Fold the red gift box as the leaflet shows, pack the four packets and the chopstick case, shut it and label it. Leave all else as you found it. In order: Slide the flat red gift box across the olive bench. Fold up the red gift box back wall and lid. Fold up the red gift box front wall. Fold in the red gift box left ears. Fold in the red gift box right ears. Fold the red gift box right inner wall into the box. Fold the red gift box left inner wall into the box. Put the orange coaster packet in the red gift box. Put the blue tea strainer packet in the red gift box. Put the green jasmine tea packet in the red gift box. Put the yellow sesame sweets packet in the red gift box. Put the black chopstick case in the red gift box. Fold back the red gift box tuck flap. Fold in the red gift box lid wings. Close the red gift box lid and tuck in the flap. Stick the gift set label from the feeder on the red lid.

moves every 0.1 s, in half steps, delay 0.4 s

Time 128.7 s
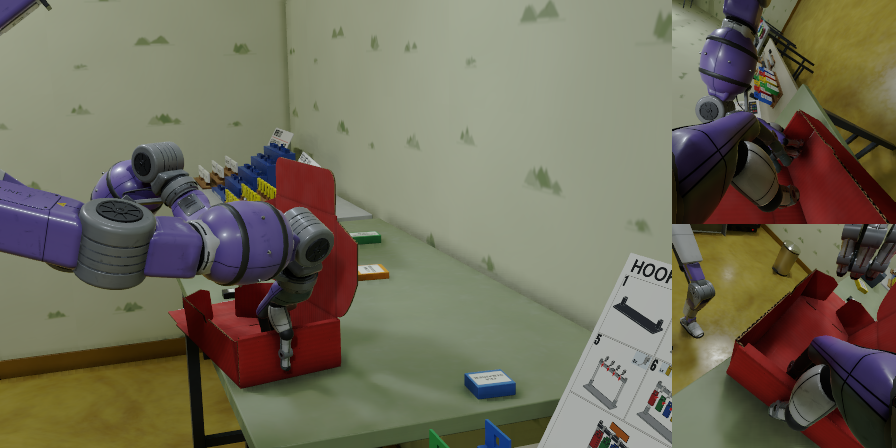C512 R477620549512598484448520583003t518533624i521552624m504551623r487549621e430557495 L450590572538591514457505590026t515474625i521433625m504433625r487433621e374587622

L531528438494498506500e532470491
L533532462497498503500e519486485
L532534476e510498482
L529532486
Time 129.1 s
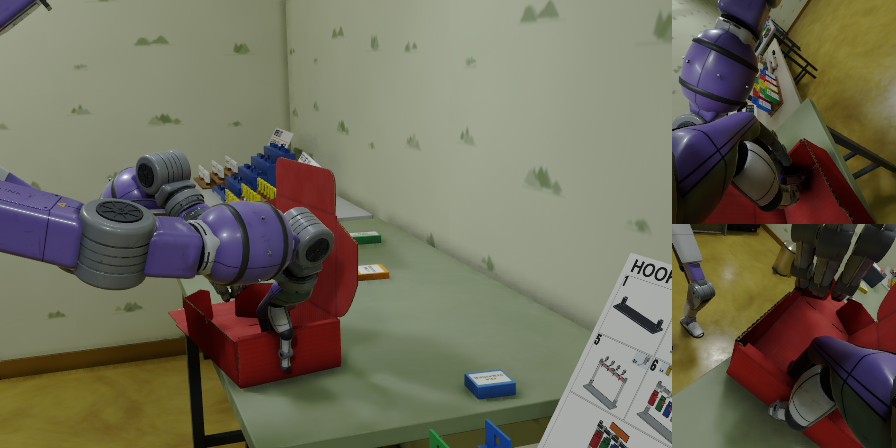C512 R477620549512598484448520583003t518534624i521552624m504551623r487549621e430558494 L455593553532594510454506589026t515474625i521433625m504433625r487433621e383583614

L519520493
L509510497
hold
hold
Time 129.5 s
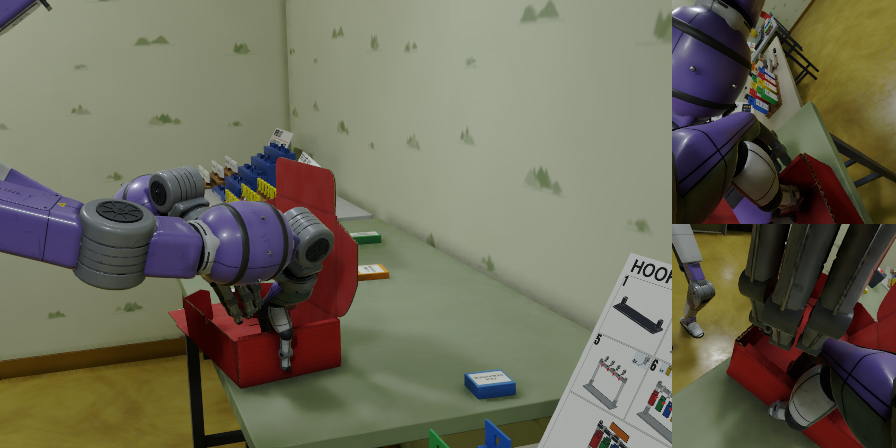C512 R477620549512598484448520583003t518534624i521552624m504551623r487549621e430557494 L461599547530595509453506588026t515474625i521433625m504433625r487433621e386581610

hold
hold
hold
L506504500
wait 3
L508504494
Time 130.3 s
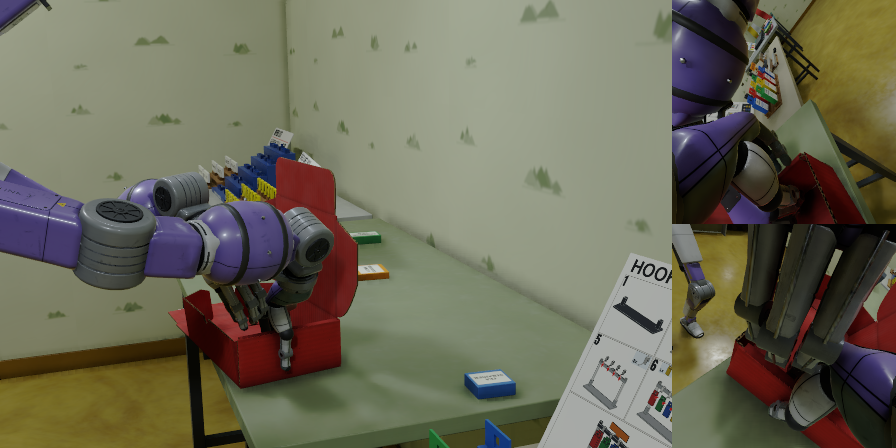C512 R477620549512598484448520583003t518534624i521552624m504551623r487549621e430557494 L461600547531595509453507588026t515474625i521433625m504433625r487433621e386581610

L511508491
L511510491
L510512495
L507514496
L505514497r500499501
